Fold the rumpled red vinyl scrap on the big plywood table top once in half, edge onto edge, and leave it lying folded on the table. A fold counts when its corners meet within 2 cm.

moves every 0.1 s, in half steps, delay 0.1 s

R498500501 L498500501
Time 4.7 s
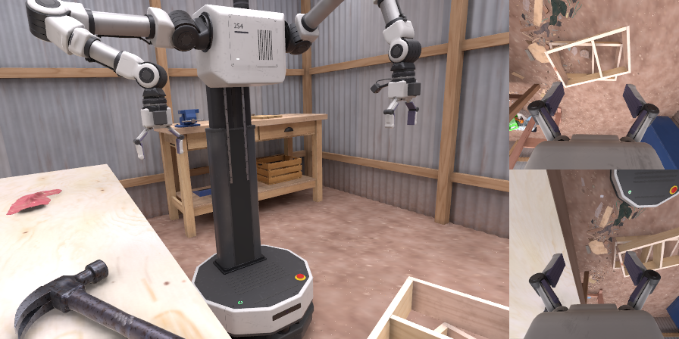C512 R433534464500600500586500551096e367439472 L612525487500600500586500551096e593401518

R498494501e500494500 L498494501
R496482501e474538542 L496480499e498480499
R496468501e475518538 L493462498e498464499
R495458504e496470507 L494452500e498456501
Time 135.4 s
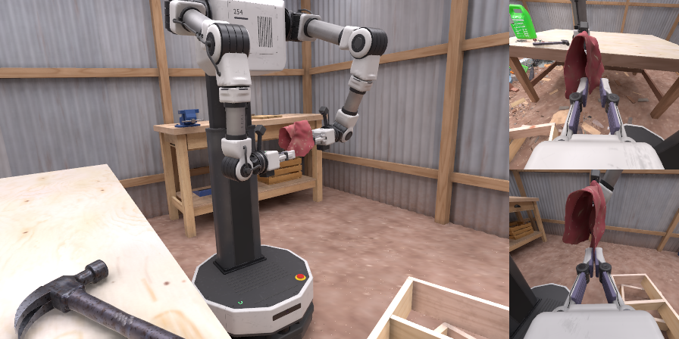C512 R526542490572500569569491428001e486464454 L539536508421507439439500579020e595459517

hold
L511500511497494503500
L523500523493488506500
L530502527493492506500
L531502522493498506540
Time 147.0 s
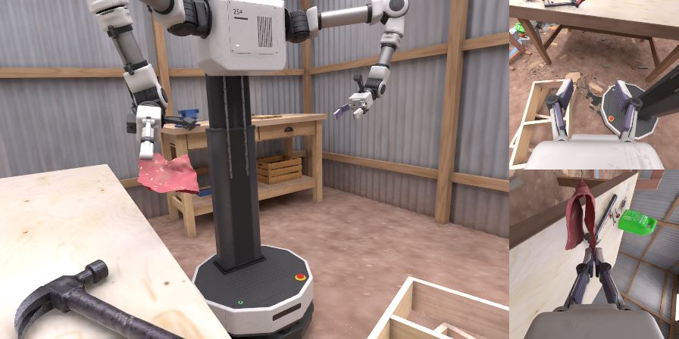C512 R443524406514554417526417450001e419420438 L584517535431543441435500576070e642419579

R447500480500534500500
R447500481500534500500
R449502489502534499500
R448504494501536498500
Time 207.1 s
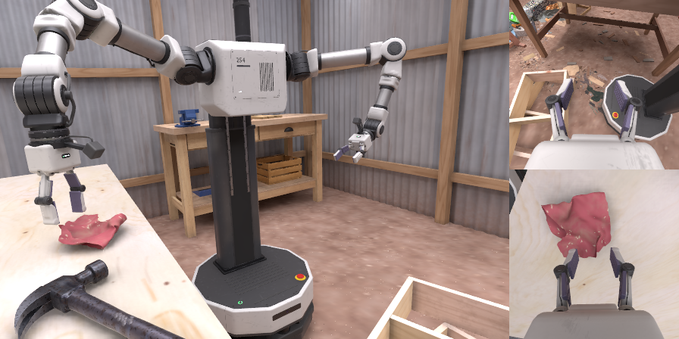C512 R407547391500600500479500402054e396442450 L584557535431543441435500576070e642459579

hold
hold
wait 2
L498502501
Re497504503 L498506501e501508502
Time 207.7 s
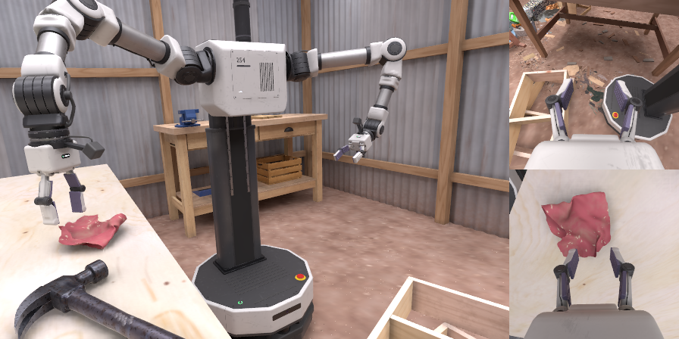C512 R407547391500600500479500402054e396442450 L584557535431543441435500576070e642459579

Re493508506 L498512501e501514504
Re490512509 L498518501e501520504
R498498501e489514511 L498524501e501526502
Re487516512 L496528501e501530502
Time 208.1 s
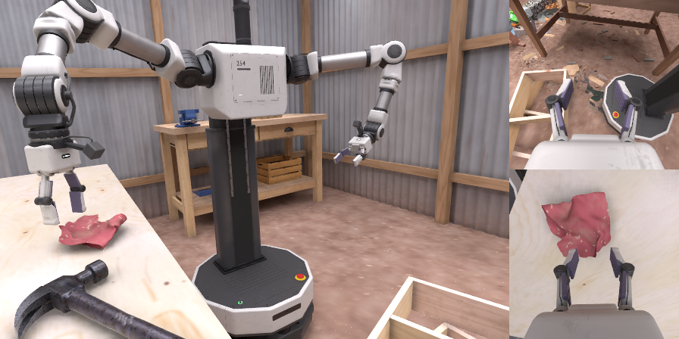C512 R407547391500600500479500402054e395444451 L584560535431543441435500576070e642462579

Re487520512 L496530501e501532502
Re487522514 L498534501e501536502
Re487524514 L498538501e500540500
Re489526513 L498540501e499542498
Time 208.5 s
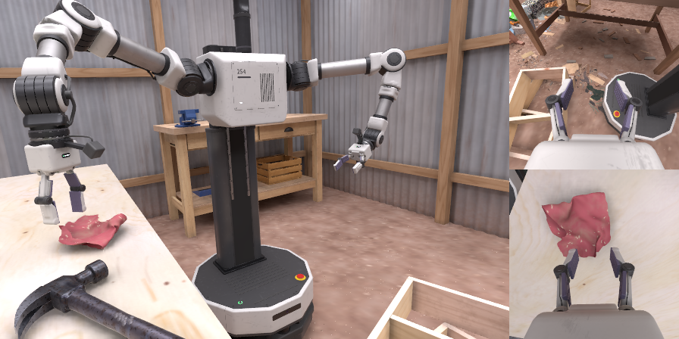C512 R407547391500600500479500402054e392448454 L584568535431543441435500576070e642469579

Re489526513 L498542499e499542496
Re489528513 L498542499e499544498
Re491528513 L498542501e501542502
Re493528512 L498540501e501542504
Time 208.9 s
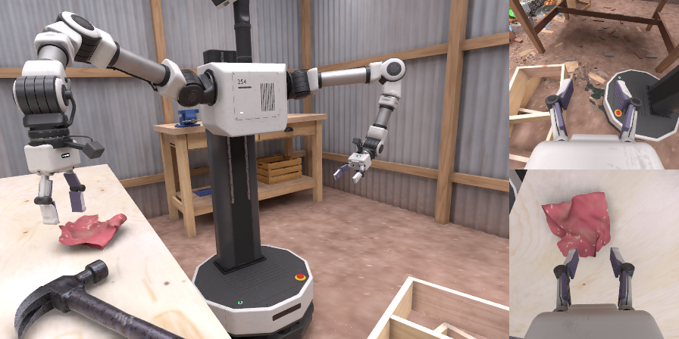C512 R407547391500600500479500402054e389454457 L584577535431543441435500576070e642478578

Re495528512 L498538501e502540506
Re494526510 L498536501e500538508
R498502501e496524509 L498532501e501534504
Re498520507 L498528501e501530502
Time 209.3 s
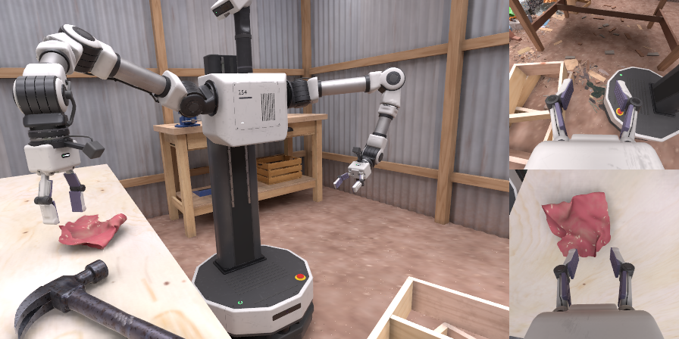C512 R407546391500600500479500402054e387461460 L584586535431543441435500576070e642487579

Re499516504 L498524501e500526500
Re501512504 L498520501e500522500
L498516501e500516500
R498504501 L498510501e500512500
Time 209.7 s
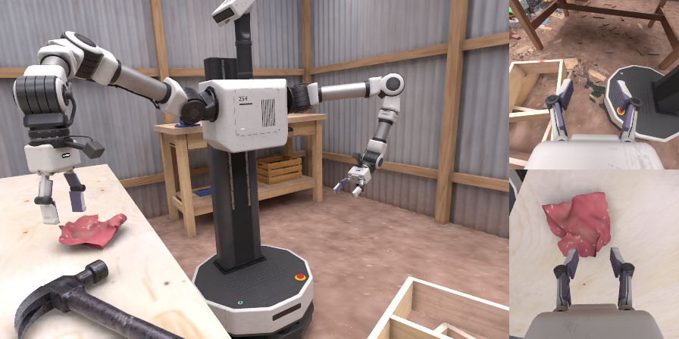C512 R407547391500600500479500402054e387464461 L584591535431543441435500576070e642492579

hold
hold
hold
R497500490510510497492
R497500482519520495486
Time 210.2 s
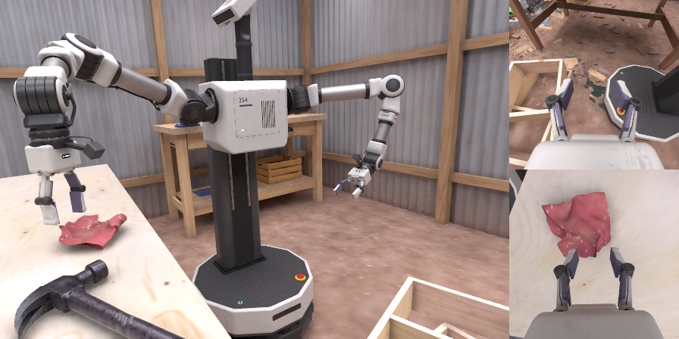C512 R407547391500600500479500402054e387465462 L584591535431543441435500576070e642494579

R502504477523522494500
R502510477523522492497
R501514481521524492500 L498500501
R499516488518522491500
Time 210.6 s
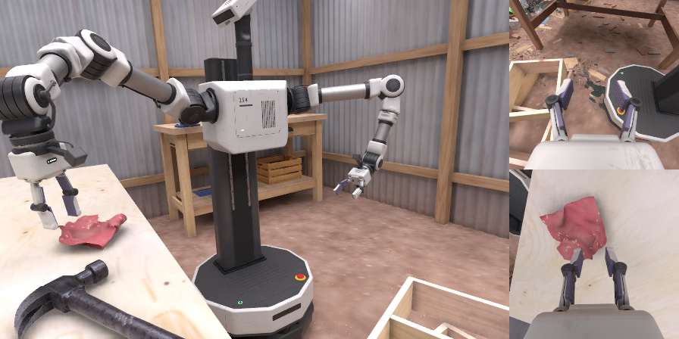C512 R407547387506599516464517408037e401467451 L584592535431543441435500576070e642494579

R498520494511512495500
R498526499
R498526501
R496524501
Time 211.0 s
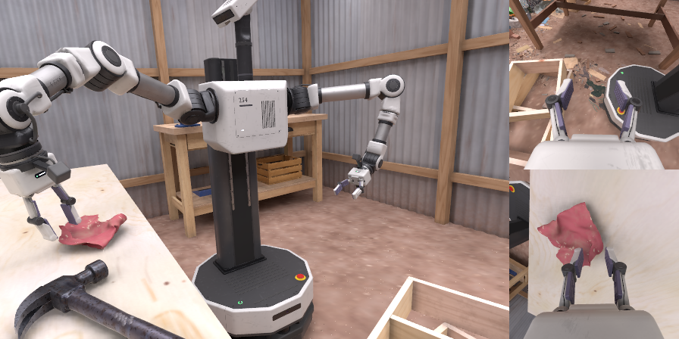C512 R407552385512596524456526414037e407474446 L584592535431543441435500576070e642494579

R496520499
R498516499
R498510501
hold
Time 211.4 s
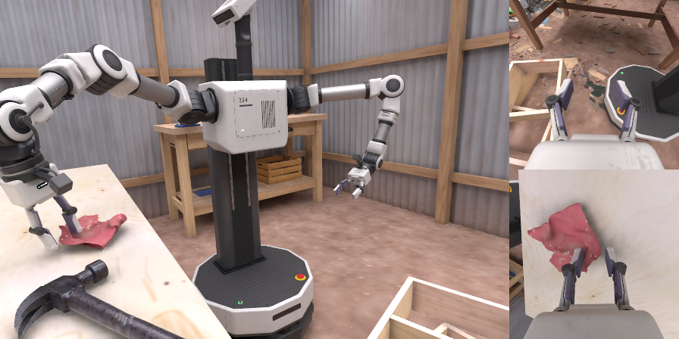C512 R407556385511596524456526414037e408476445 L584592535431543441435500576070e642494579

hold
hold
R498502501499500498494
R501502502498502499488
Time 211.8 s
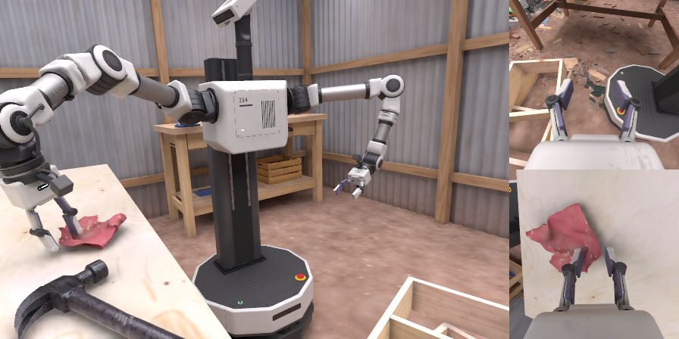C512 R407556385512597523456526414037e407476445 L584592535431543441435500576070e642494579

hold
R499500502500500500490
R499500502500500500490
R499500504
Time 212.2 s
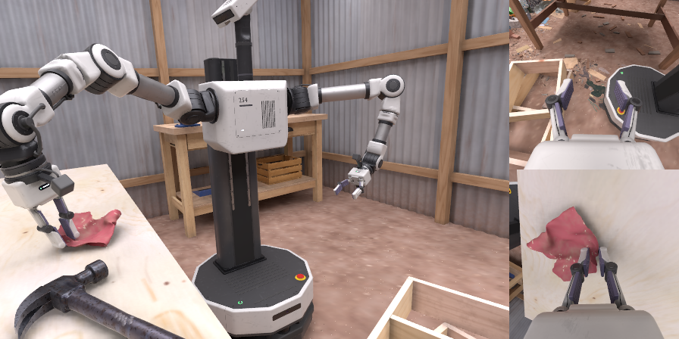C512 R408556385512597523456526414015e407476445 L584592535431543441435500576070e642494579

hold
hold
hold
R498500501502498499492
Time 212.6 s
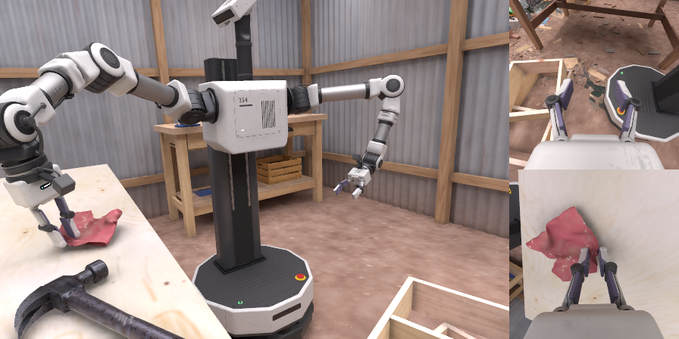C512 R408556386512597522455525414016e406475446 L584592535431543441435500576070e642494579

R498500501502498499492
R498498501
R498494501500500500495
R498492501
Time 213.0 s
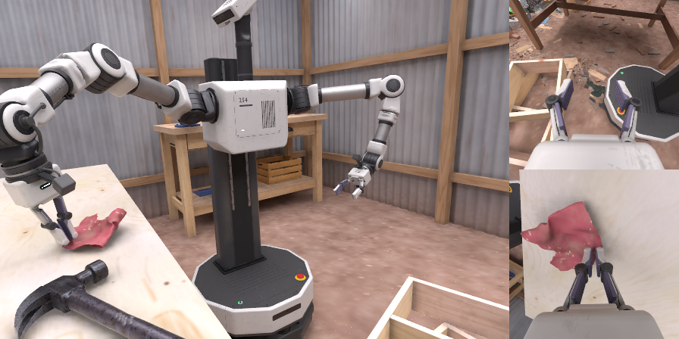C512 R408556386512597523456526414002e406475446 L584592535431543441435500576070e642494579

R498494501
hold
R498500501
R498500501
hold
R498498501
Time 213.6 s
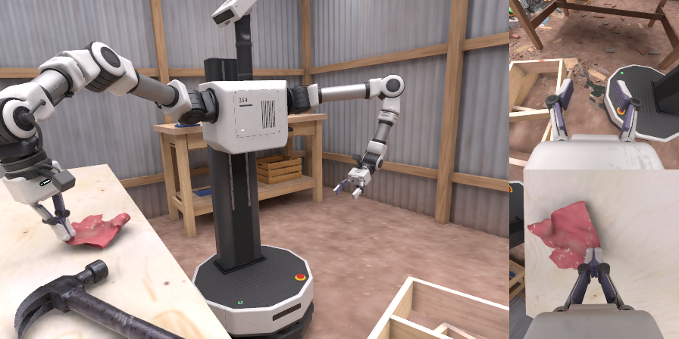C512 R408555386512597523456526414000e406475446 L584592535431543441435500576070e642494579

R496488499
R496478499499500498525
R496472501496498501500
R494472502493496504540
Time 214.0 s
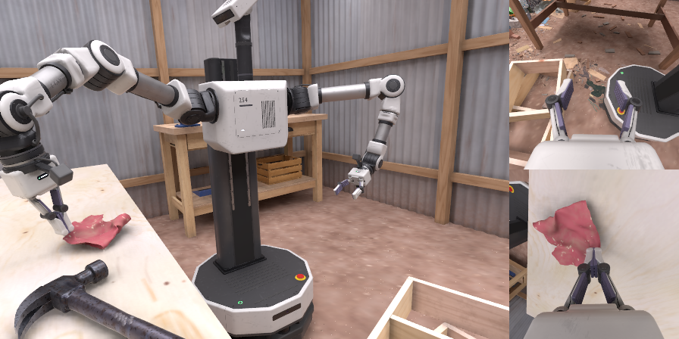C512 R408551385512597523456526414003e406474446 L584592535431543441435500576070e642494579

R491480507491494505539
R492492508489492505500
R495498505
R499500502498498501500
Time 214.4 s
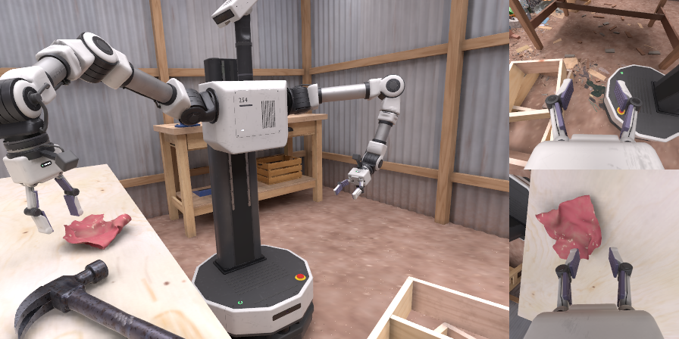C512 R407548387507598516460518410050e401468451 L584592535431543441435500576070e642494579

hold
hold
hold
R501510498500510500485
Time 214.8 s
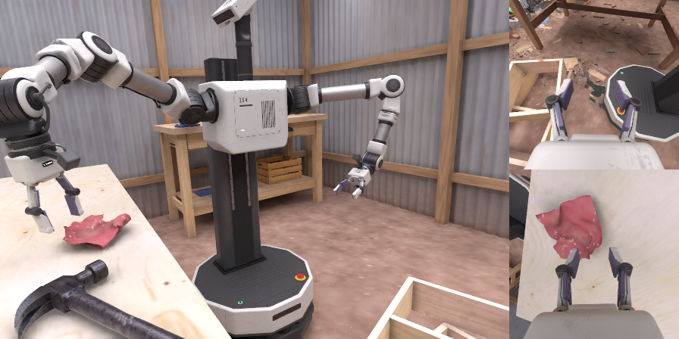C512 R407548387507598516460518410050e400468452 L584592535431543441435500576070e642494579

R505520496500518500500
R504528499500514500500
R500530500
R496528501
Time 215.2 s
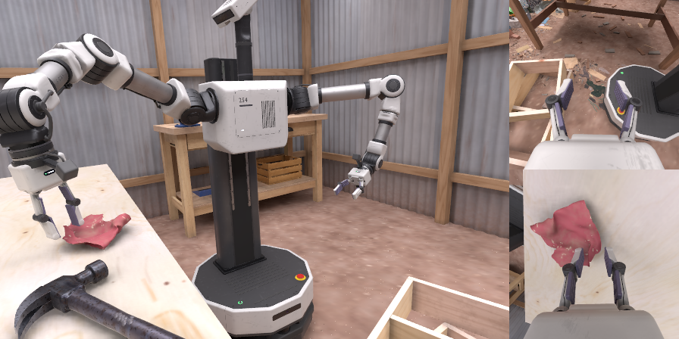C512 R408552386508598516452518414035e401469450 L584592535431543441435500576070e642494579

R496524501
R498522501
R498518501
R498510501
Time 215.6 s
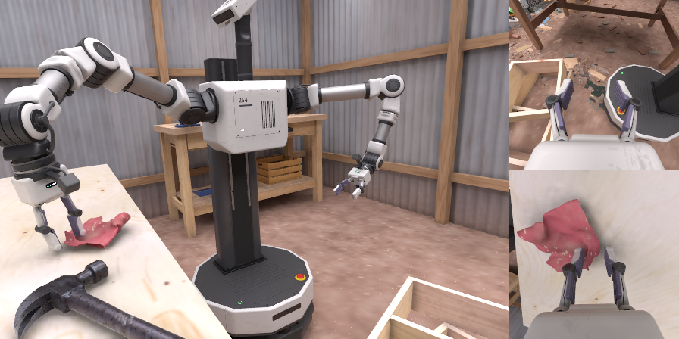C512 R408557386508598515452518414035e402471449 L584592535431543441435500576070e642494579

hold
hold
R498502501499500498495
R500502500499500498490
hold
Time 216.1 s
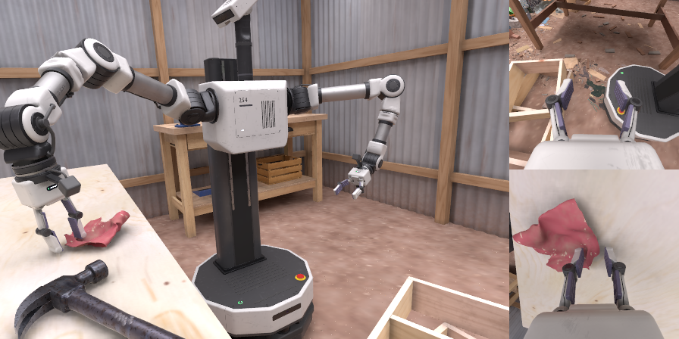C512 R408558387509598515452518414033e401472449 L584592535431543441435500576070e642494579

R499500502498500501495
hold
R499500502500500500497
R499500502
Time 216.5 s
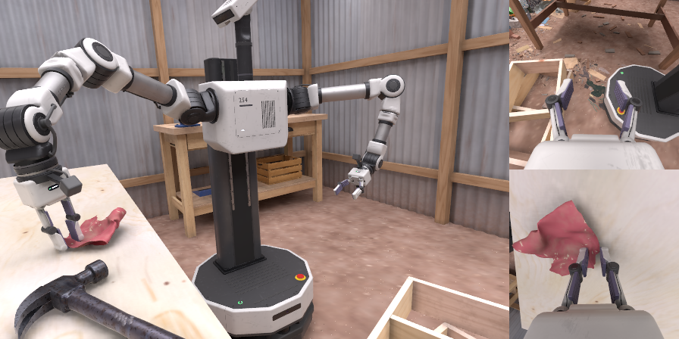C512 R408558387509599514452517414020e401472450 L584592535431543441435500576070e642494579

R501500502498500501500
R499500502496500501500
hold
hold
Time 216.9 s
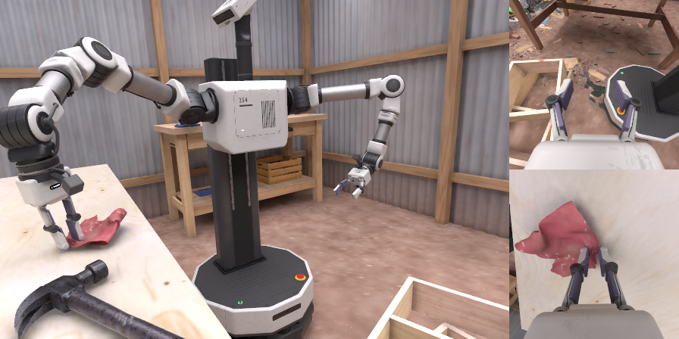C512 R408558387508599513452516414017e400471450 L584592535431543441435500576070e642494579

R498502499
hold
R498502501502500499500
R496502499510500497500
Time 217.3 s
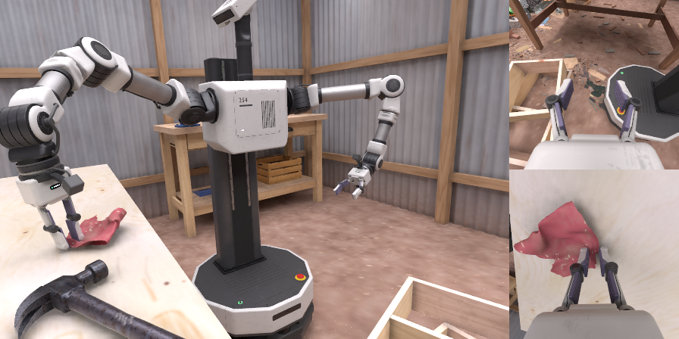C512 R408558387508599513452515414017e400471450 L584592535431543441435500576070e642494579

R495504497517500493495
R499504498516500491500
R501504502510500493500
hold
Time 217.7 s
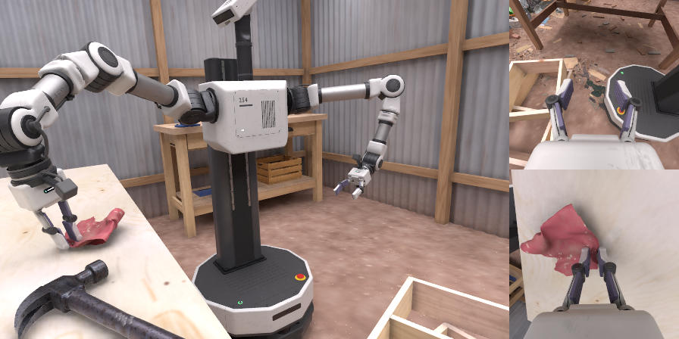C512 R408558387512597523453526416013e405475446 L584592535431543441435500576070e642494579

hold
hold
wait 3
R499502504498498501493
R500502506496498501493
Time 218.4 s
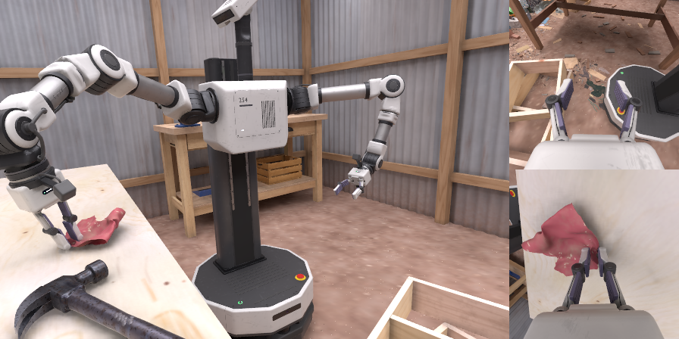C512 R408559387513596524453527416013e406476446 L584592535431543441435500576070e642494579

R499502504498500501494
R499502502
hold
R499500502
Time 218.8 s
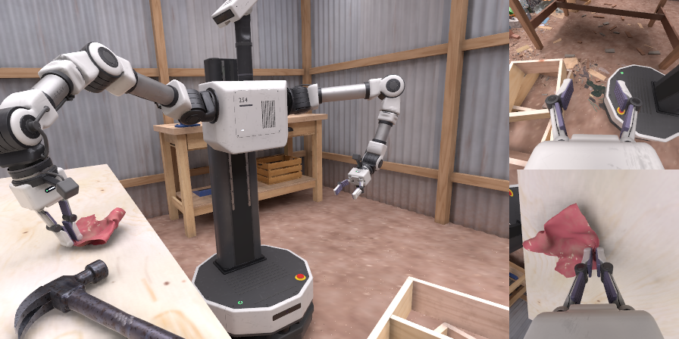C512 R409558388513597523453526416006e405475447 L584592535431543441435500576070e642494579

hold
hold
hold
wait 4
R498496499
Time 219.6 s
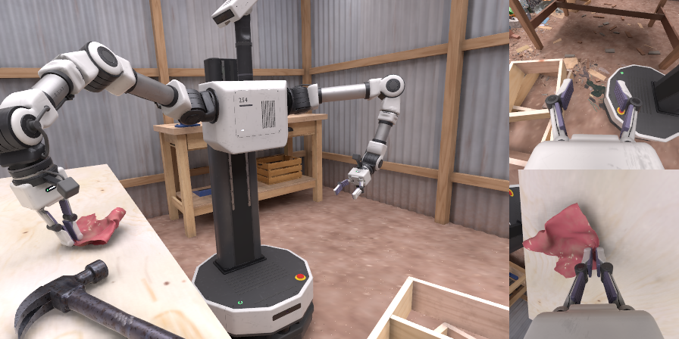C512 R409558388513597523453526416005e404474447 L584592535431543441435500576070e642494579

R498492499
R498492501
R498492501
hold
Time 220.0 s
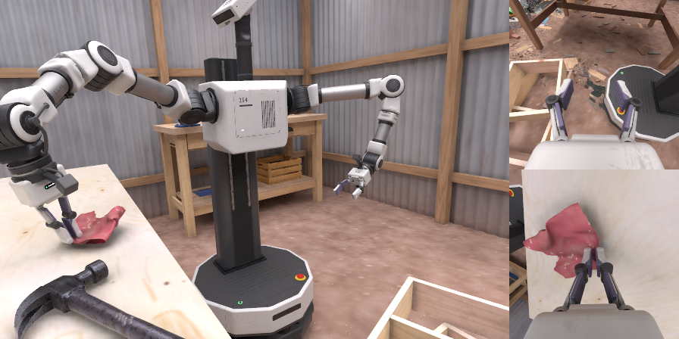C512 R409556388512597523453526416005e404474447 L584592535431543441435500576070e642494579

hold
hold
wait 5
R496498501498502501510
R496496499498502501522
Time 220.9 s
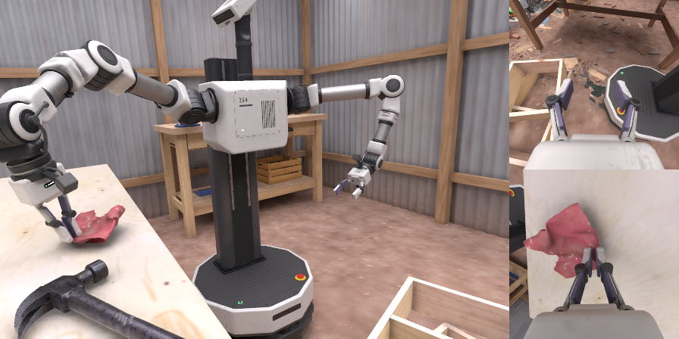C512 R409556388512597523453526416005e404473447 L584592535431543441435500576070e642494579

R495494497498500499500
R496490495496500501512
R496486495495500504500
R495480497493498504509
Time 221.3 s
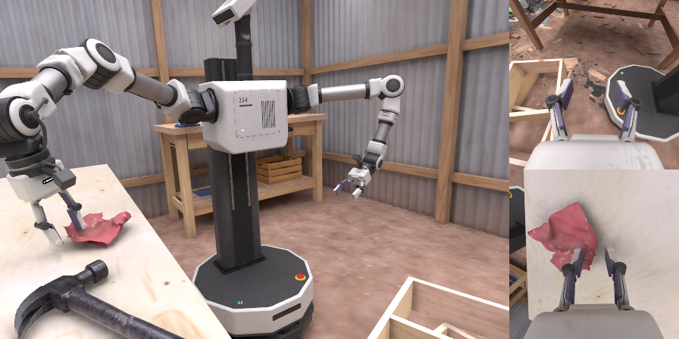C512 R408554387512597520452523415038e403472448 L584592535431543441435500576070e642494579

R492478502490494503500
R491476505491490505504
R491480507493490504500
R495486504493490504500
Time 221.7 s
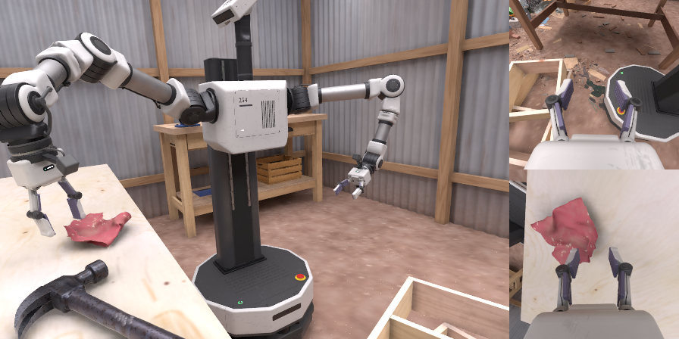C512 R407549387507599514456516412050e399468452 L584592535431543441435500576070e642494579

R496494501
hold
hold
hold
hold
